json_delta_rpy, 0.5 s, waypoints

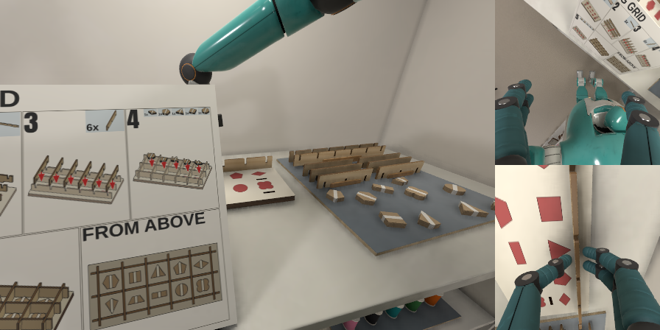R 579 -331 59, 3 -10 -99, 83 -55 8, 15, tips 0 -17 146, 12 15 147, -12 15 147. L 338 154 454, 0 0 -100, 0 -100 0, 126, tips 0 75 145, 12 -74 147, -12 -74 147. Base. Head -46 25. Camera 172 -66 267, 63 -65 -42, -72 -70 0

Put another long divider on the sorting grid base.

{"right": {"position": {"x": -1.9, "y": -3.5, "z": 28.8}, "thumb": {"thumb_x": 0.0, "thumb_y": 0.1, "thumb_z": 0.1}, "index": {"index_x": 0.0, "index_y": 0.5, "index_z": 0.0}, "middle": {"middle_x": 0.0, "middle_y": 0.5, "middle_z": 0.0}}, "left": {"position": {"x": 0.3, "y": 0.1, "z": -0.1}, "rotation": {"roll": 0.1, "pitch": 0.0, "yaw": 0.0}}, "head": {"pan": 0.1, "tilt": 0.0}}
